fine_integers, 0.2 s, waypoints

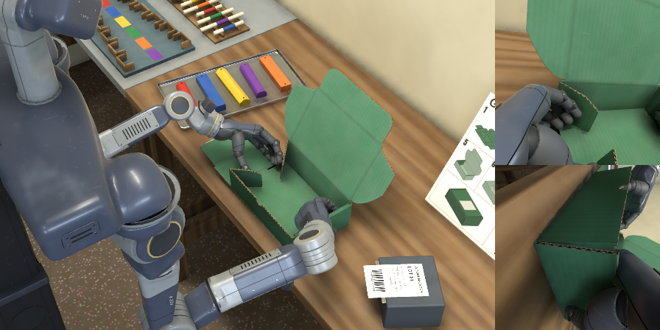R 511 -141 25, 73 6 -68, -4 100 5, 3, tips 15 37 123, 18 55 123, 5 55 124, -12 55 121, -28 55 109. L 485 70 55, 2 -77 -64, -100 -2 -1, 60, tips 16 -9 124, 21 -85 125, 4 -84 125, -12 -85 122, -27 -87 109. Base. Camera -173 -942 1259, 37 61 -70, 84 -54 -3
51070,-14108,2458,-201,23213,741,318,1502,3691,12325,1786,5500,12340,479,5519,12417,-1227,5512,12110,-2753,5515,10924,48486,7019,5482,17130,-16903,8149,6001,1552,-932,12433,2089,-8465,12492,395,-8402,12475,-1242,-8455,12170,-2714,-8703,10932,0,0,0

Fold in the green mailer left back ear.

50982,-14119,1382,-218,22996,670,65,2025,7354,10340,1948,3959,11652,463,4516,11901,-1176,5059,11963,-2725,5449,10905,48519,7034,5496,17078,-16952,8085,6166,1625,-786,12434,2040,-8580,12477,400,-8304,12521,-1239,-8335,12172,-2751,-8636,10933,44,39,8
